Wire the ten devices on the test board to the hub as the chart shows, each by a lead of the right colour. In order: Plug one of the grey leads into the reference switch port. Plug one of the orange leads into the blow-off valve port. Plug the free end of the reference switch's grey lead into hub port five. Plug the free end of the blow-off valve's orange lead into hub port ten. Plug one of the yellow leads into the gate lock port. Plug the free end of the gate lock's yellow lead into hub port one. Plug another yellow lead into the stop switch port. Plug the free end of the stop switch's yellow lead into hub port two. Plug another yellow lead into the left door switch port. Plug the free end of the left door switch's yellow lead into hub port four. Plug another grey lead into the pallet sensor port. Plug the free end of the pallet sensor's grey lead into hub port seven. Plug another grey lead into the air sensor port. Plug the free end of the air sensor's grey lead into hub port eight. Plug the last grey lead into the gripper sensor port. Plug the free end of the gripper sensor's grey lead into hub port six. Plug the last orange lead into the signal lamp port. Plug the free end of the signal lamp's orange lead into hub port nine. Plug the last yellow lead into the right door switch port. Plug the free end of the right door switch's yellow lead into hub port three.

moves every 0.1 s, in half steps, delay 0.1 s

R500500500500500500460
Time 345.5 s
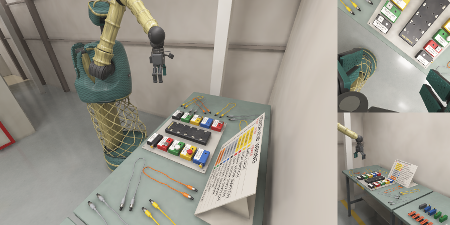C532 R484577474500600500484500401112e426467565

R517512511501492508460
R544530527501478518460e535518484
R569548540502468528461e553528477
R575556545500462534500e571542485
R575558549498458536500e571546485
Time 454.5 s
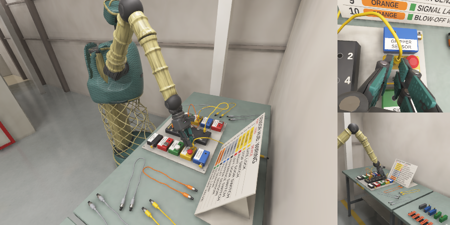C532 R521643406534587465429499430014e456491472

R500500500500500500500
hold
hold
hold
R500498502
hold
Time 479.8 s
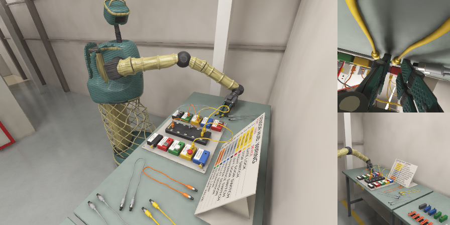C532 R593653493439545435573500431017e524570548

R500502500500500500492
R500502500500500500492
R498502500500500500493
R498502500500500500493
R500502500500500500493
hold
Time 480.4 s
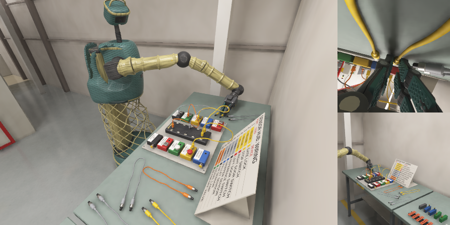C532 R593653493439545435573499431014e524570548

hold
R498478500504498496500
R496452498508496493500
R494420498513494489500
R492404495519490485500
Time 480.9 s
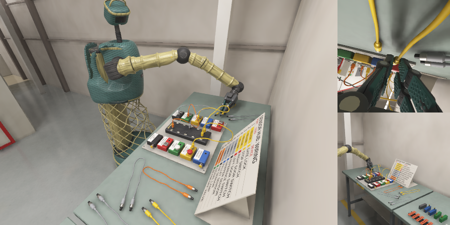C532 R592647493441549435574500433014e523563549

R489396489523486480500
R487396485525486480500
R487396479527486480500
R486400473529486480500
R484402469529484482500
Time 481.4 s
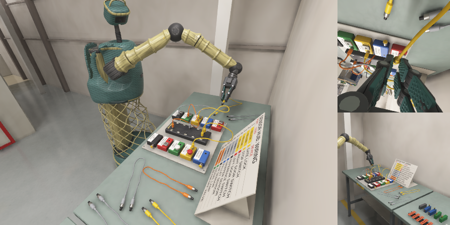C532 R589620489460571442582499443014e512524547

R484402463529484482500
R483404459531484484500
R483408453533484484500
R482414445533484484500
R480418439533484486500
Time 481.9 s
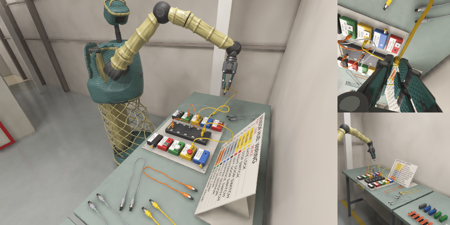C532 R584592476483591462591499458014e487492523

R477432427533484488500
R477450417533484488500
R476488411535484488500
R476524413535484490500
R479560427536482492500
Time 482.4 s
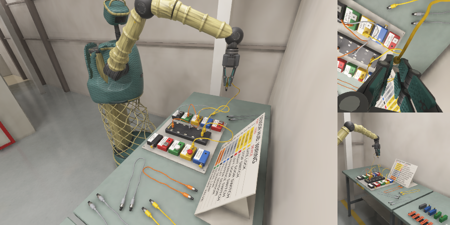C532 R577584454497600491596500472014e469489489

R482582443536482492500
R485594459536484492500
R488598471536484494500
R493602480536484494500
R495604488534484496500
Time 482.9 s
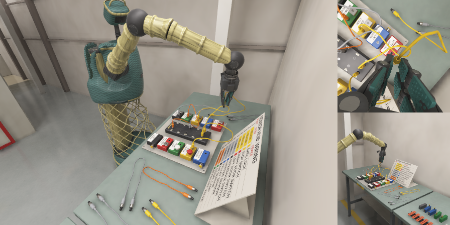C532 R574606444502598521599501487014e464505465

R498602496532486498500
R498594502530488498500
R499578508522490499500
R499560510512494497500
R499542510
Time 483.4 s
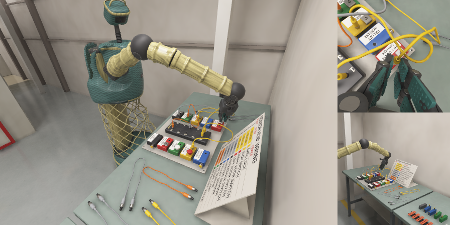C532 R574633443500589545600500499014e468532449

R499532508
R500516504
hold
hold
R498498502
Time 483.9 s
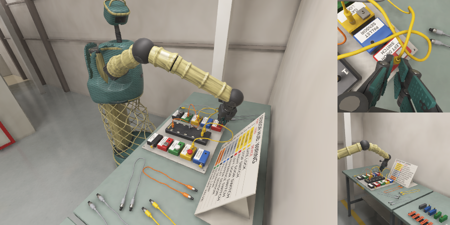C532 R574637444500589545600500499014e469534448

hold
hold
hold
hold
hold
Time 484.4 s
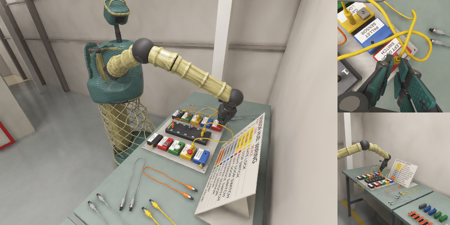C532 R573637444500589545600500499014e469534448

hold
hold
hold
hold
hold
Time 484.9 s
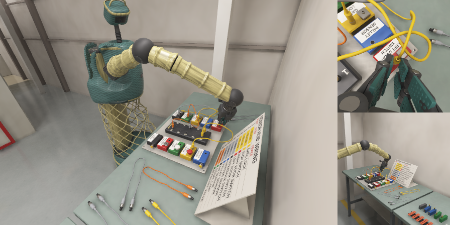C532 R574637444500589545600500499014e469534448

R498504502
R498508502
R498510502
R500508500
R500508500
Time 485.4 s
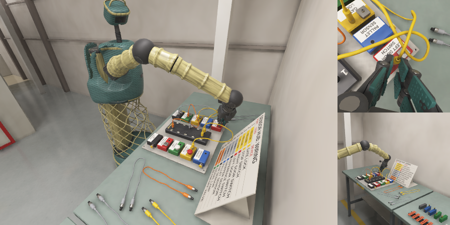C532 R573639444500589545600500499014e469535448

R500508502
R500510502
R500512502
R500514502
R500516502
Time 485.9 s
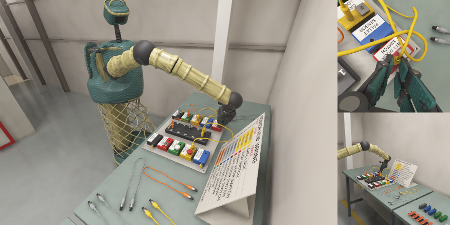C532 R573641444500589546600500499014e470536448

R500518502
R498522500
R498526500
R500530500
R500526500
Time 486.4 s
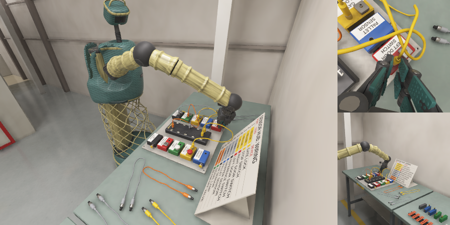C532 R573643444501588547600500500014e470537447

R500502500498500500500
hold
hold
hold
R500500502498502500500
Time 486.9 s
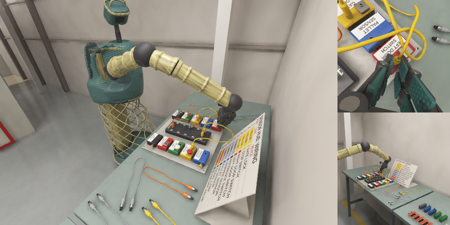C532 R573643444500589546600500500014e470537447

hold
R500502502498500500500
R500506502
R500508502
hold
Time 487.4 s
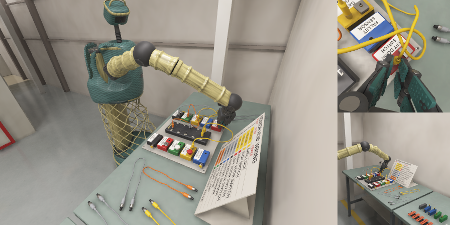C532 R573643444500589546600500499014e470537447

hold
R500500500500500500500
hold
hold
hold
R500498502500500500500
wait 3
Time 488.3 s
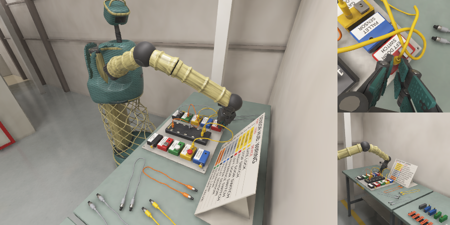C532 R573643444500588547600500500014e470537447

R500498502500500500511
hold
hold
hold
R498496498
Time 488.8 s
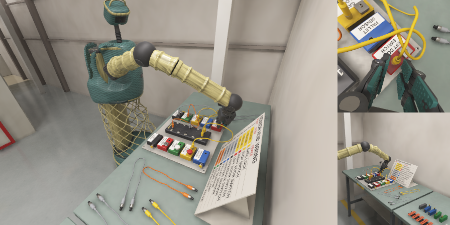C532 R573643444500588547600500500025e470537447

R499476486496502500500
R500450474
R500422466494506500500
R498408462490512501500
R492400470482520501500
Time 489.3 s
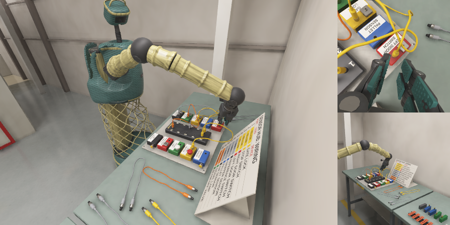C532 R573631437502590543600500496025e468533447

R485398483478526503500
R480396497474530504500
R475398510472532506500
R469402524473532510500
R466408536475532512500
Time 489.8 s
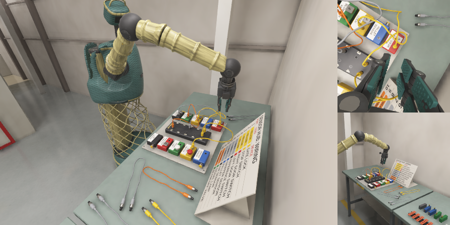C532 R568604435508597522595499470025e457509456

R463414548475534512500
R458420557473534514500
R456430565473534518500
R457438573475536520500
R455450581475538522500
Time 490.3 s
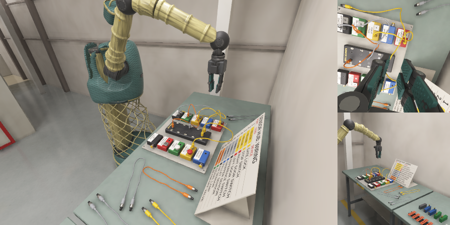C532 R556581451497600495579499438025e452478489

R451462585475540524500
R450476591478540527500
R450492593480540529500
R452510591482540531500
R454526591484540533500
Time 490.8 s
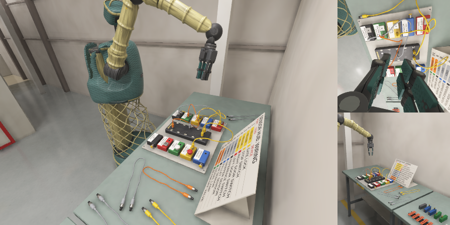C532 R543576475470594481551499414025e459470525

R456540587486542533500
R457554581488542535505
R461566575492540535500
R464576568494540534509
R468586560496538534500e578564529
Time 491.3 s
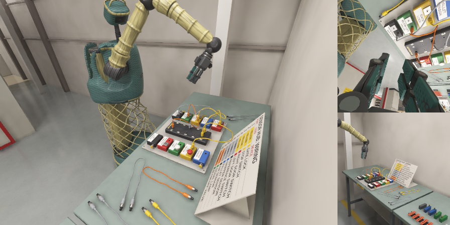C532 R533588494442581488520499402033e472476541

R471592554498538532505
R475596546500536532500
R476598538504536530505
R480600527506534528500
R481602521506532526505
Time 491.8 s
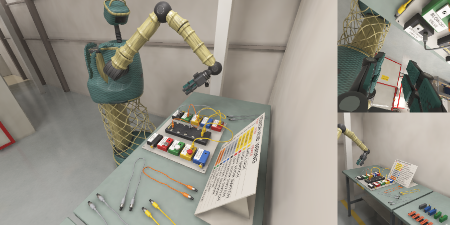C532 R526616506420559514483500401045e495499540

R487600515505528522500
R491594509505526520500e556586460
R492582505505516512500e542572471
R496564502502508504500
R498532502
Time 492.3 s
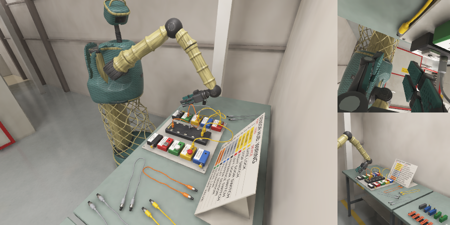C532 R524639508416545531465500406050e508519531

R498508502
hold
hold
R502526500500498500470
R502548502500496500500
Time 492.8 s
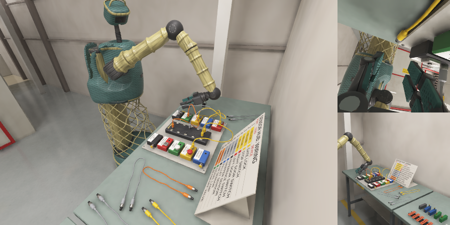C532 R524641509417546531465500406050e509520531

R502550502
R500534500
R498522500
R498514502
R505506512
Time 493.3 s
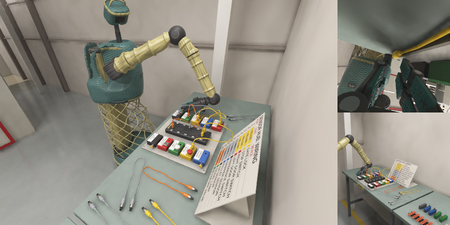C532 R524651509416546530467500406020e512528530

R507502522
R508502526
R507502522
R505506512
R500510504
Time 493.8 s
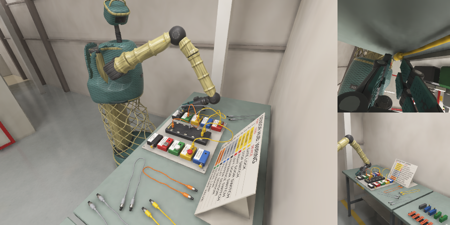C532 R526652513416546529467500406020e513528532

R500512500
R500510500
hold
hold
R498502500500500500490
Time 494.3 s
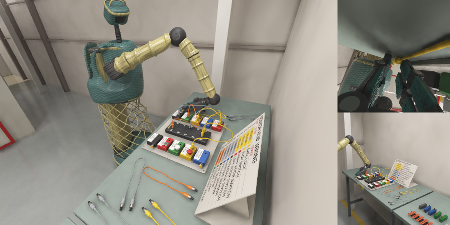C532 R526654513416546530467500406020e513530532

R498502500500500500490
R500502500500500500484
hold
hold
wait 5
R498476500500498496500e491478515
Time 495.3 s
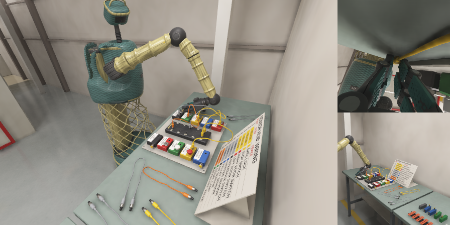C532 R526654513416546530467500406014e513530532

R498448500497498492500
R496418498493496486500
R494402494493496480500
R495394486492494476500
R495394478490494477500e430396531
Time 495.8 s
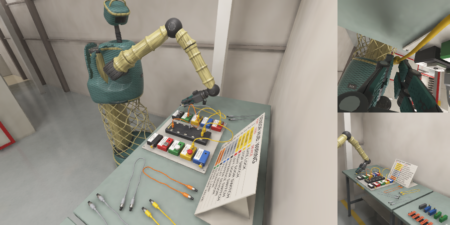C532 R525636512422557525469500405014e502508538

R494396472490494475500e426402529
R494398466490494473500e421408521
R491400458490492473500e417412515
R491404452492492472500e417420511
R492408444492492470500
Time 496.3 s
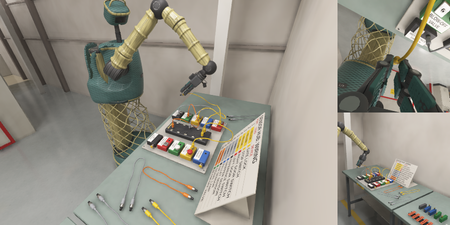C532 R523611504436575516474498403014e485487543

R492412438492492468500
R490418431490492469500
R491426420490492467500
R492442412492492466500
R494456402492492466500
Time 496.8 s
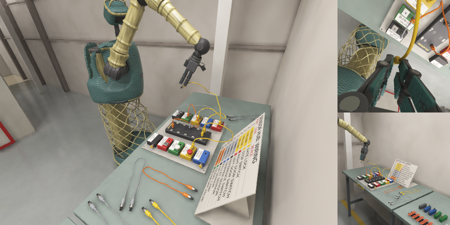C532 R520586484463593505481497402014e457467538

R495478396492490464500
R497500394492490462500e444480433
R499524398494492464500e455490425
R502544404494492464500
R504564412494490464500
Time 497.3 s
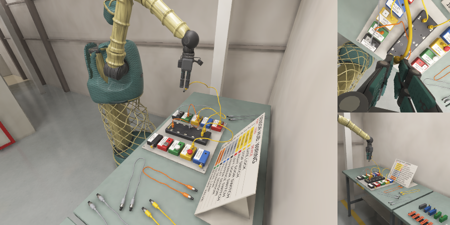C532 R519585456494600497488497401014e443463518

R505576422494490464500
R506586433494492466500
R508592443496494466500
R511598451496494468500
R511600459496492470500
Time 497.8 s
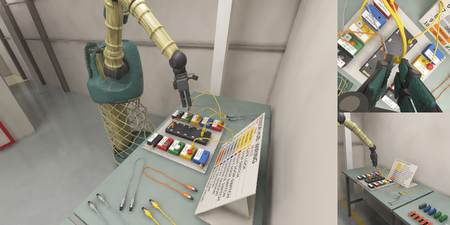C532 R521607437525597494495495400014e434470487

R514602469498492472500
R515598479498494474500
R513582489499496480500
R512564495
R510548501500500496500
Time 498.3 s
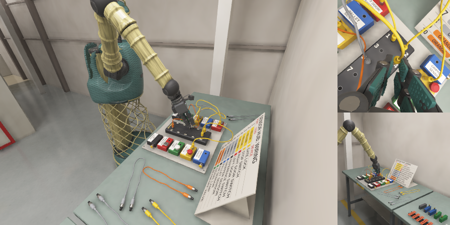C532 R524630430544590494499494400014e428485463

R506536504
R500520502
hold
hold
hold
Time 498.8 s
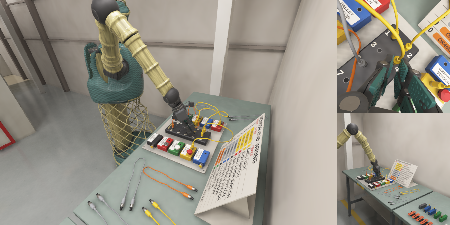C532 R525638430546589494499494400014e431491458

hold
R500498502
R500500502
R498504504502500498500
R498506504
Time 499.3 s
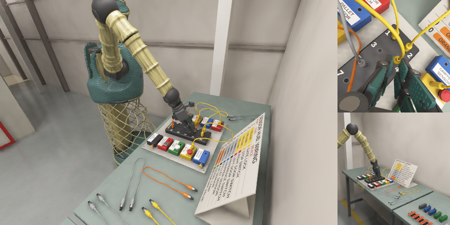C532 R525638430546589494499494400014e431490458

R498508502
R500510502
R500510502
R500510500
R498510500
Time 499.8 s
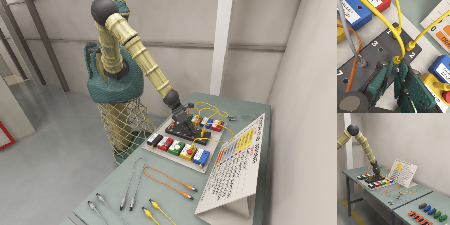C532 R525641430546588495499495400014e431492456

R498512502
R500514502
R500516502
R500518500
R498522500
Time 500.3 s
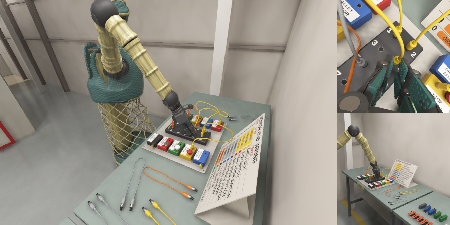C532 R525642430548588495499494400014e431494454

R498524500
R500522500
R500526500
R500528500
R502500500500500502500
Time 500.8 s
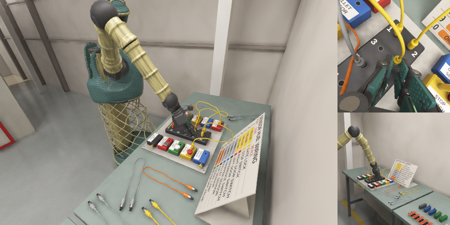C532 R525644430549587495499495400014e431496452

R500500500500500504500
hold
hold
hold
hold
